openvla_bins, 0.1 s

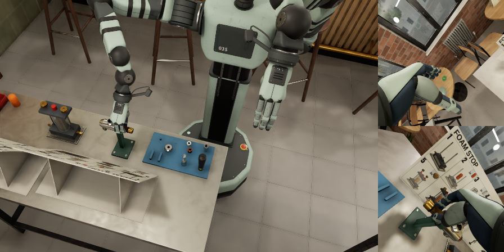R -243 8 1163, -5 57 82, -27 78 -56, 11, tips 12 27 104, 18 50 105, 7 50 105, -9 36 47. L 171 -42 737, -4 57 82, 27 -79 56, 81, tips 13 10 103, 18 -89 104, 3 -89 105, -11 -90 102. Base. Camera 1126, 4 -57 -82

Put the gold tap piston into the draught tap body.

128 128 128 128 128 128 36 127 127 128 127 129 128 129 129 128 128 128 128 128 128 128 128 128 128 255 128 128 128 128 128 128 128 128 128 128 128 128 128 128 128
